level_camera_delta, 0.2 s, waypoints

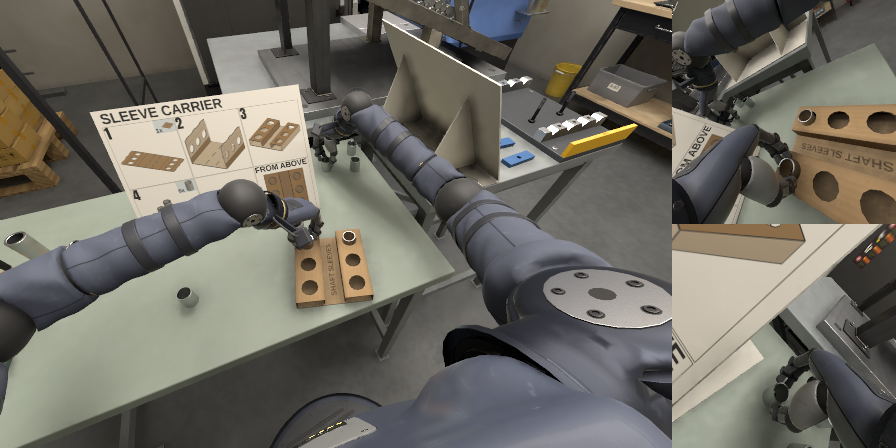R -28 496 658, 0 100 0, -62 0 78, 27, tips 15 26 124, 24 68 125, 6 68 125, -10 40 66, -21 39 59. L -67 489 358, 0 100 0, -60 0 -80, 22, tips 15 -29 124, 24 -66 125, 6 -66 124, -10 -42 56, -22 -42 51. Base. Camera 534, 0 77 64, 100 0 0

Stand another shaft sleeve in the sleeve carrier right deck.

R500500500500500500481t500503499i500499499m500499499r500500501l500500501 L500503499500500500485t502489497i499506498m500505499r500499500l500500500 B500500500
